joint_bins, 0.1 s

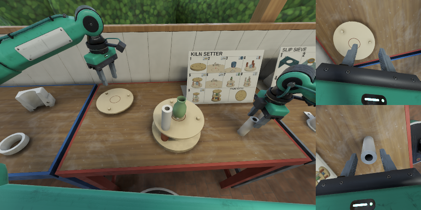R joints 99 78 -95 121 -87 92 -42, 460 -397 933, 0 0 -100, -100 9 0, 54. L joints 99 48 -79 105 100 -105 -52, 554 237 1054, 0 0 -100, -93 36 0, 50. Torso joints 555. Base. Camera 134 4 1346, 68 4 -73, 6 -100 0

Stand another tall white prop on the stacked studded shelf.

126 128 127 128 127 126 128 125 128 128 128 128 128 128 128 117 128 128 128 128
